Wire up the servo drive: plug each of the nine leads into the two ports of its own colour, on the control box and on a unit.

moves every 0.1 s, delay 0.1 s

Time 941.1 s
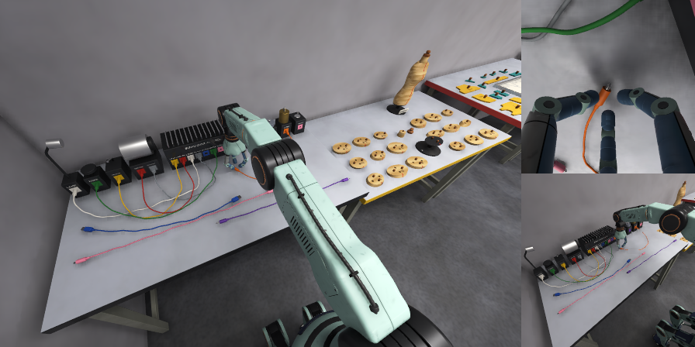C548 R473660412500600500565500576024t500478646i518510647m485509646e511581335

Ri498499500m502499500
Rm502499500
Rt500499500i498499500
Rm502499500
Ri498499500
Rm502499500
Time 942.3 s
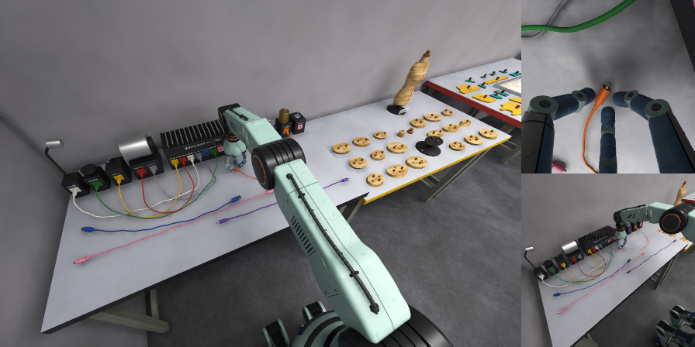C548 R474660412500600500565500576020t500474647i513507647m490506646e511581335

R502504501500498500500i498499500
R502504500500497500500i498499500
R502504500
R501504500
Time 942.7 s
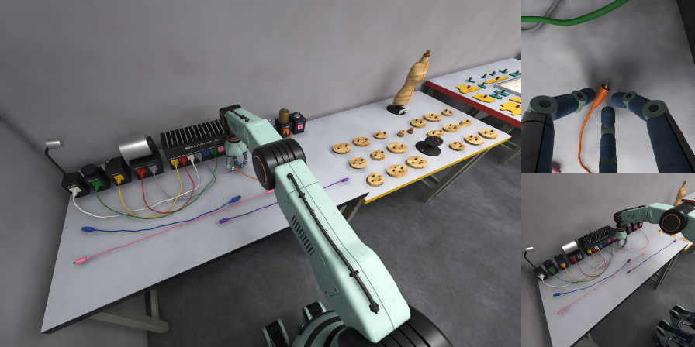C548 R475662412500600500562500579018t500474647i511506647m490506646e511581335

R500504500
R500503500
R500502500
hold
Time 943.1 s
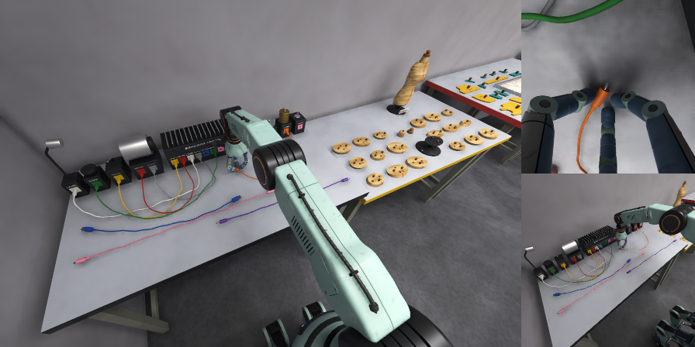C548 R475663412500600500562500579018t500474647i510506647m490506646e511582335

hold
hold
hold
hold
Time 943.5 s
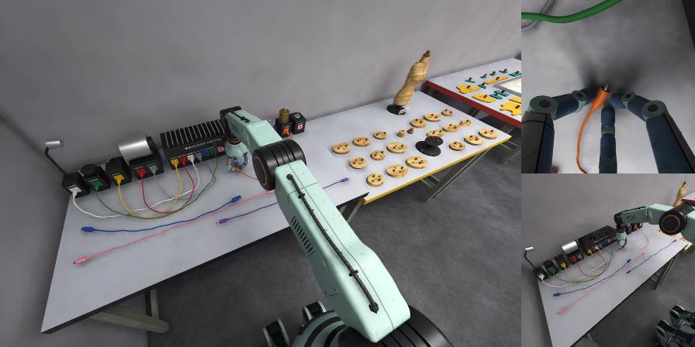C548 R475663412500600500562500579018t500474646i510506647m490506646e511582335

hold
hold
hold
hold
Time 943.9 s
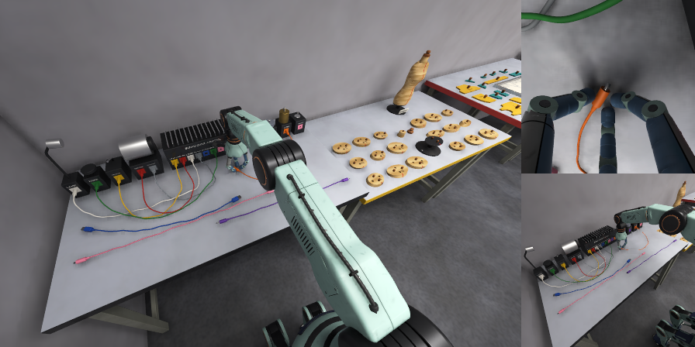C548 R475663412500600500562500579018t500474646i510506647m490506646e511582335

hold
hold
hold
hold
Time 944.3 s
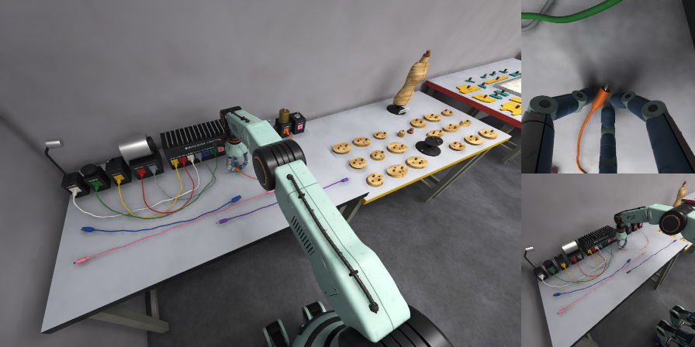C548 R475663412500600500562500579018t500474647i510506647m490506646e511582335

hold
R499501500
R498501499
R498500499
R498500499
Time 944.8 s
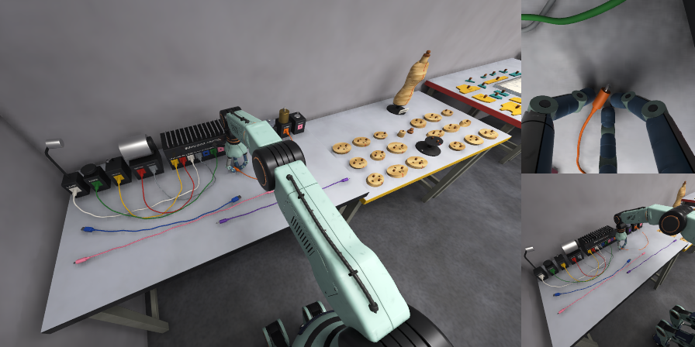C548 R475664412500600500562500579018t500474646i510506647m490506646e511583335

hold
hold
hold
hold
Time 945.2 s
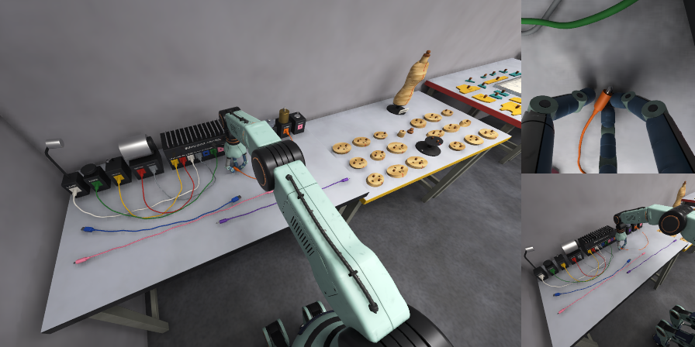C548 R474664412500600500562500579018t500474646i510506647m490506646e511583335

Rt500502501
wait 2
Rt500502501
Rt500502501
hold
Rt500503500
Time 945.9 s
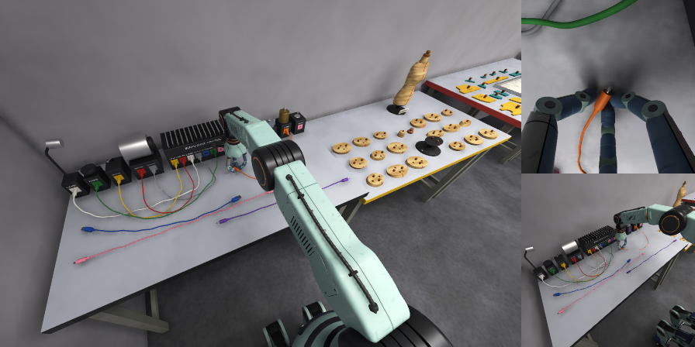C548 R474664412500600500562500579016t500477648i510506647m490506646e511582335

Rt500504500
Rt500504499
Rt500506498
Rt500507497
